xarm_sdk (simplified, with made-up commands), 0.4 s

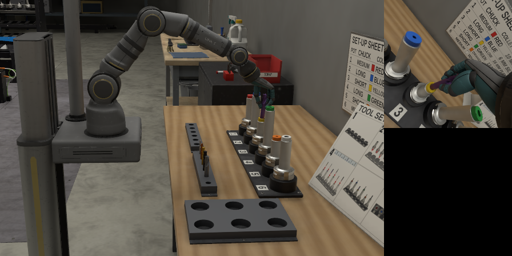R 616 54 191, 3 1 -100, 99 11 3, 7, tips 14 29 104, 20 50 105, 6 48 106. Base. Camera 211 -1543 616, 9 95 -30, 100 -9 2
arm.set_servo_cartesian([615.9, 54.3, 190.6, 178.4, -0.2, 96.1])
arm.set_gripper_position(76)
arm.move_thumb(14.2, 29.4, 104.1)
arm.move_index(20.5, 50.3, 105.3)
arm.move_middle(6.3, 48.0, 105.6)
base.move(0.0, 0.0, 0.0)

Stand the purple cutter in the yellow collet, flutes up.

arm.set_servo_cartesian([614.9, 57.5, 170.3, 178.4, -0.2, 96.1])
arm.set_gripper_position(0)
arm.move_thumb(15.3, 48.0, 96.3)
arm.move_index(18.1, 39.5, 101.4)
arm.move_middle(5.0, 38.5, 100.5)
